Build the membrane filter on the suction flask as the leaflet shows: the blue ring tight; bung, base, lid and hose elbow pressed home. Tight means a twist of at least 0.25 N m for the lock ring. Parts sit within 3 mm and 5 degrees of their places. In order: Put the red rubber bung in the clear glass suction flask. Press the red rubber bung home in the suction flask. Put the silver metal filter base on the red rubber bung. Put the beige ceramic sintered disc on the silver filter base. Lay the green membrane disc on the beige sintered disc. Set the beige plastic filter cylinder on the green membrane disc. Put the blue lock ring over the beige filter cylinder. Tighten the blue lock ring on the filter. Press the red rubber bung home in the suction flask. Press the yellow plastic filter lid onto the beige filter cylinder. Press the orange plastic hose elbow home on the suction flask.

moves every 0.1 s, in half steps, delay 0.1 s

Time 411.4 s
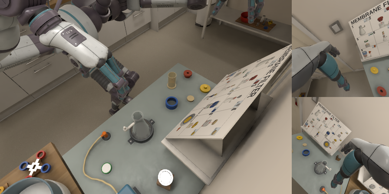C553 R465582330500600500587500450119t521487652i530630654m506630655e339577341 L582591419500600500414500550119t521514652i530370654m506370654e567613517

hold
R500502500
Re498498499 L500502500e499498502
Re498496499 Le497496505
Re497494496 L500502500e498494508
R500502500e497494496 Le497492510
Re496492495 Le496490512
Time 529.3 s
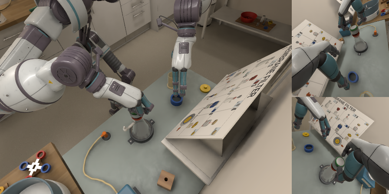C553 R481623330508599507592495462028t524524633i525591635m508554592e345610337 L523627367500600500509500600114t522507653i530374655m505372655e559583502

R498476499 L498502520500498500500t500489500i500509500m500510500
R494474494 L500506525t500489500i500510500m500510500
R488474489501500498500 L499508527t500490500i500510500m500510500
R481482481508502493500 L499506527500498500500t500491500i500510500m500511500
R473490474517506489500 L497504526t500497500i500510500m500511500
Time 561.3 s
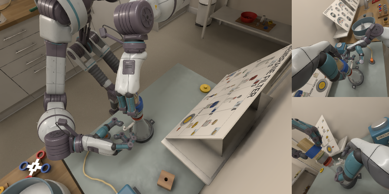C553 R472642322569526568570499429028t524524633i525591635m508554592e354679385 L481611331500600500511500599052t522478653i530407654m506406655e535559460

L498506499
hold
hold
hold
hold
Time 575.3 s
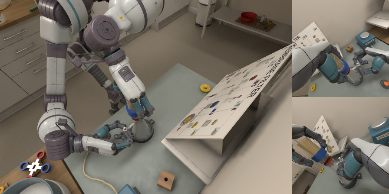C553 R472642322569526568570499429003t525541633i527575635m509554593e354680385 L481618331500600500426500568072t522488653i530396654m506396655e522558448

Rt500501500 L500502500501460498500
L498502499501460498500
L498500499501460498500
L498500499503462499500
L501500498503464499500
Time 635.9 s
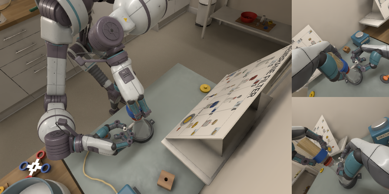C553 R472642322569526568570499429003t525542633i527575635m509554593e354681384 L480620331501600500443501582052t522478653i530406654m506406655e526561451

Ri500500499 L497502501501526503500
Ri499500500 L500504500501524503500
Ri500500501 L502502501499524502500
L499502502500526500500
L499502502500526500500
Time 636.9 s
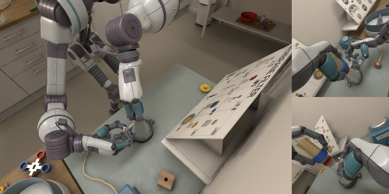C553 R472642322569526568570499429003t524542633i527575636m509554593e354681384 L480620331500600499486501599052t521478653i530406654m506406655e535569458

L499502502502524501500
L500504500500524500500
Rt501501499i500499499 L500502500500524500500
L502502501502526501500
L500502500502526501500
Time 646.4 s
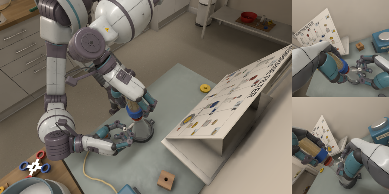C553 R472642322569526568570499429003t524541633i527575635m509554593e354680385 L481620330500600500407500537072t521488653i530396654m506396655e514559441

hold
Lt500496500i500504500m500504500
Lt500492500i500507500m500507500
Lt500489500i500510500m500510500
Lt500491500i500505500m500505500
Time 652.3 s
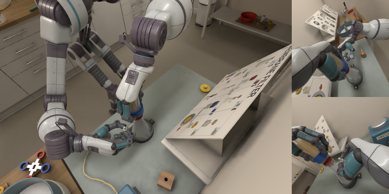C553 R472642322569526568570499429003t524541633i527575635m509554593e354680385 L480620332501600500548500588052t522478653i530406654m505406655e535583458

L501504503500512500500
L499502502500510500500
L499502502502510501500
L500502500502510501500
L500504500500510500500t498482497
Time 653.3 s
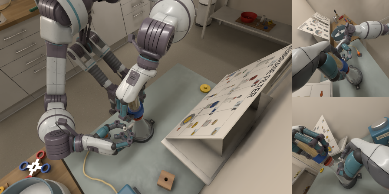C553 R472642322569526568570499429003t524542633i527575635m509554593e354680385 L481621332500600500563500578052t522478653i530406654m505406655e533587455

Rt501503498 L499502502500512500500
L500502500502520501500
L500502500503522499500
L499504502502516501500
L499502502500512500500
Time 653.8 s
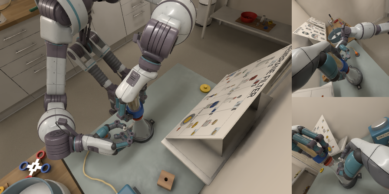C553 R472642322569526568570499429003t524542633i527575635m509554593e354681385 L481621332500600500572500569052t522478653i530406654m505406655e531589453

L501502503500510500500
L499502502501510498500
Rt500503499 L499502502503510499500
L500504500502510501500
L500502500500510500500
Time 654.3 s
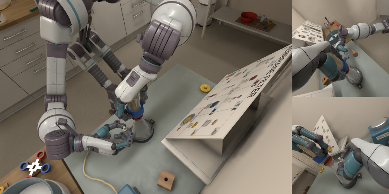C553 R472642322569526568570499429003t525541633i527575635m509554593e354681385 L481621332500600500578500563052t521478653i530406654m505406655e530589452

L501502503500510500500t498483497i499512498m502507498
L499502502500508500500
L499504502502508501500
L499502502503510499500
Rt499503499 L500502500501514498500
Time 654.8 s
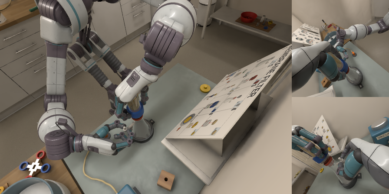C553 R472642322569526568570499429003t524542633i527575635m509554593e354681385 L481621332500600499582501558052t521478653i530406654m506406654e529590451

L500504500500520500500t499482497
L502504501502524501500
L501502503502526501500
Ri500499500 L500502500501522498500
L502504501501516498500
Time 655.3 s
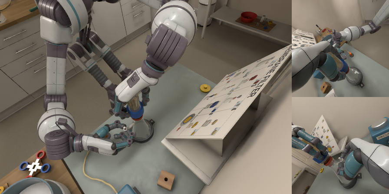C553 R472642322569526568570499429002t524542633i527575635m509554593e354680385 L481621332500600499591501542052t520478653i530406654m506406654e524590446

Rt501503499 L502502501501512498500
L502502501502510501500
Rt501502499 L500502500502508501500
L500504500500508500500
L500502500501512498500t501482497
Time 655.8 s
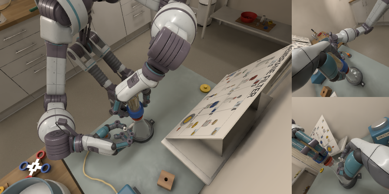C553 R472642322569526568570499429002t524543633i527575636m509554593e354680385 L481621332500600500594501534052t520478653i530406654m506406654e522590444

L502502501501518498500
L500502500500524500500
Rt500501499 L502502501500526500500
Ri500499499 L502502501502520501500
L500502500503512499500
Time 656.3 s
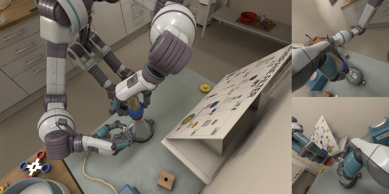C553 R472642322569526568570499429002t524542633i527575636m509554593e354680385 L481621332500600499598500519052t520478653i530406654m506406654e518589441

hold
hold
hold
L500500500500500500500
Le504492505
L501500503
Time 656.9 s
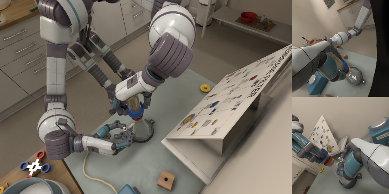C553 R472642322569526568570499429002t524542633i527575635m509554593e354680385 L481621332500600500599500514052t521478653i530406654m506406654e515588439

L501498503t502482497e507484504
hold
L502496501e505480503
hold
L500496500e503480504
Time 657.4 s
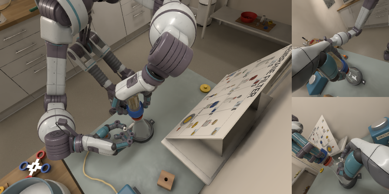C553 R472642322569526568570499429002t524542633i527575635m509554593e354681384 L481620333500600500599500514052t521478653i530406654m506406654e517585440

hold
L500496500e504478502
Rt500501500i500500501 L500500500
Ri500499500
Ri500499500
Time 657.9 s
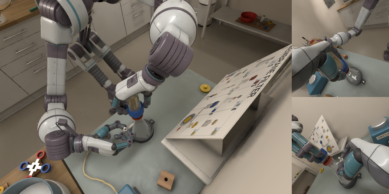C553 R472642322569526568570499429002t524542633i526575636m509554593e354681384 L481620332500600500599500514052t521478653i530406654m506406654e517581440

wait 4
Ri500499499
hold
hold
L499498502500496500500
L499496502500490500500e512488511
L500496500500484500500e520478518
Rt501500500i500498499 L500494500500478500500e527466526
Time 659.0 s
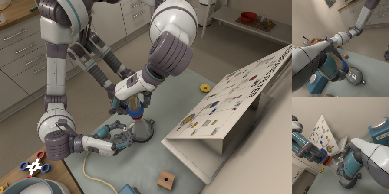C553 R472642322569526568570499429002t524542633i527575635m509554593e354681385 L481620332500600500599500517052t521478653i530406654m506406654e518581441

L501498503500470500500e536466531
L500490500500466500500e536462538
Ri500499500 L499492502499466502500
Rt500501500 L497494501499466502500
Rt499501500 L498492499497464501500e530476532
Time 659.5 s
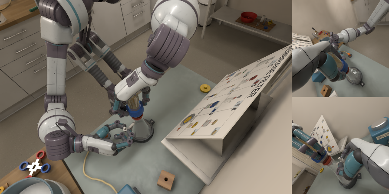C553 R472642322569526568570499429003t525541633i527575635m509554593e354681384 L481619332500600501592499540052t521478653i530406654m506406654e525573448

L498492499500464500500
L497490501500466500500
L497492501499468502500e521486525
L500490500497472501500
L499490502497476501500
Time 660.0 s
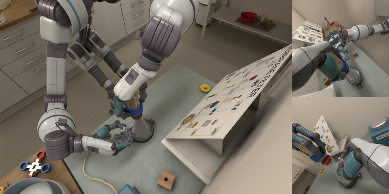C553 R472642322569526568570499429002t524542633i527575635m509554593e354681384 L480617332500600500574500567052t521478653i530406654m506406654e532567455

L499488502500482500500
L499488502
L500490500
Rt500501499 L501492498
hold
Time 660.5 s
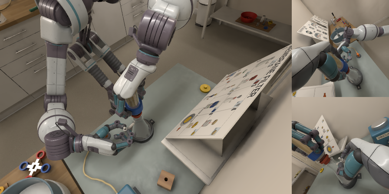C553 R472642322569526568570499429002t524542633i527575635m509554593e354681384 L480615332500600500567500575052t521478653i530406654m506406654e533564457

L500496500
hold
hold
Lt502481497m499508499
L500498500
Ri500500499
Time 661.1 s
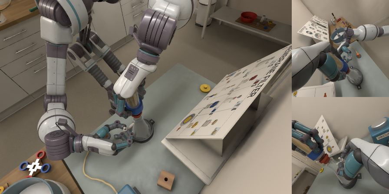C553 R472642322569526568570499429002t524542633i527575635m509554593e354681384 L481615332500600500567500574052t522478653i530406654m506406655e533564457

hold
Lt501482497m501507498
Rt501500500
Ri500499500
Rt500500501i500500501 Lt500483497i500511498m501506498
Rt500497504i499504505
Rt499483515i496522517
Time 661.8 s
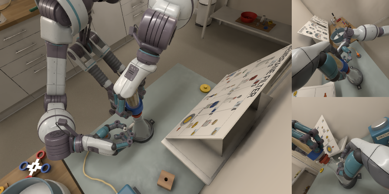C553 R472642322569526568570499429004t524541635i526576637m509554593e354681384 L481615332500600500567500574052t522478653i530406654m506406655e533564457

Rt501461520i495541518
Rt497457514i497542510
Rt499468504
Rt498482498
Ri500505498
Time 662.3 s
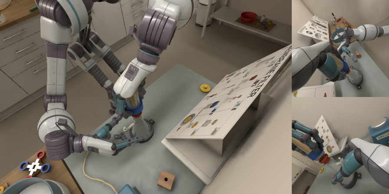C553 R472642322569526568570499429077t523492654i521625654m509554593e354681384 L481615332500600500567500574052t522478653i530406654m506406655e533564457

hold
Rt499498499
hold
Lt500481497i500512499m500507499
hold
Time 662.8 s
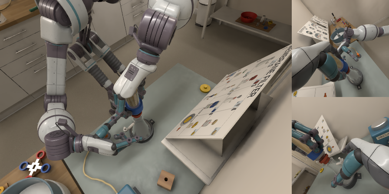C553 R472642322569526568570499429082t521487652i522624654m509554593e354681384 L481615332500600500567500574052t522478653i530406654m506406655e533564457

Rt500507501i500499500
R499498502t500510501i500495500 Lt501483497i499511498
R499494502t500512501i500493500 Lt501484498
R499490502501500498500t500511501i500494499 Lt501485498i499510498m501506498
R499488502t500510500 Lt501486498i500509498
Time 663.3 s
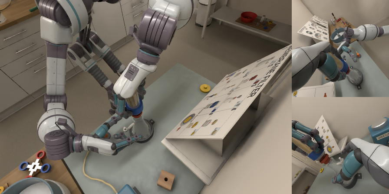C553 R472641322569526568570499429064t522500653i522614656m509554593e354681384 L481615332500600500567500574052t521479653i530407655m506406655e533564457

R501488503501500498500t500511500i500495499
R501486503503500499500t500505500i500493499 Lt501485498
R502488501t500505500i500497500 Lt501483498i499509499
R502488501501500498500i500496500 Lt501482497i499510498
R504490502501500498500t500503500i500497500m500500499
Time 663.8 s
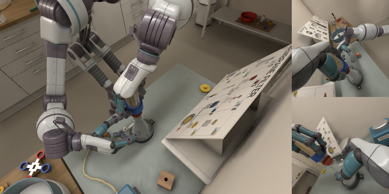C553 R472638322569524568570500429050t522510653i522607655m509554593e354680384 L481615332500600500567500574052t521479653i530407655m506406655e533564457

R504488502t500501500i500499500m500500501 Lt501483497
R504488502501500498500t500501500i500499500m500500501
R502488501501500498500
R502490501504500497500
R504488502
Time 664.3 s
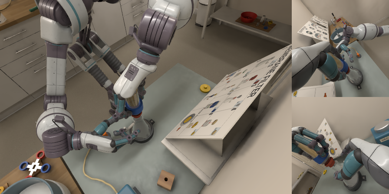C553 R473635322569523568570499429047t522512653i522604655m509554593e355680383 L481615332500600500567500574052t521478653i530407654m506406655e533564457

R503488504
R503488504501500498500
R503488504
R504488505
R504488505501500498500
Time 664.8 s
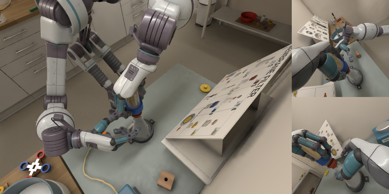C553 R474632323570521569570499429047t522512653i522604655m509554593e355680382 L481615332500600500567500574052t521478653i530407654m506406655e533564457

R503490506
R503490506
R505490507501500498500
R506490506
R503490506503500499500
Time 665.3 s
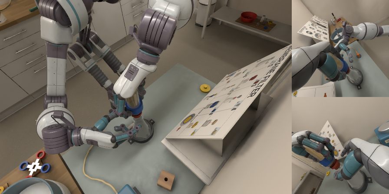C553 R475630325570519569570499429047t522512653i522604655m509554593e356680382 L481615332500600500567500574052t521478653i530407654m506406655e533564457

R503490506503500499500
R503492506
R506492506501500498500
R508492507501500498500
R509494509502500496500
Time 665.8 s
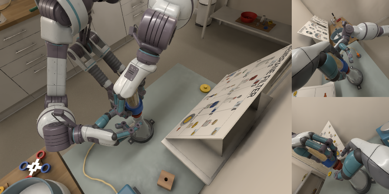C553 R476628326570518569570499429047t522512653i522604655m509554593e356680382 L481615332500600500567500574052t521478653i530407654m506406655e533564457

R507494508
R507494508
R507492508503500499500
R506494510
R507494508
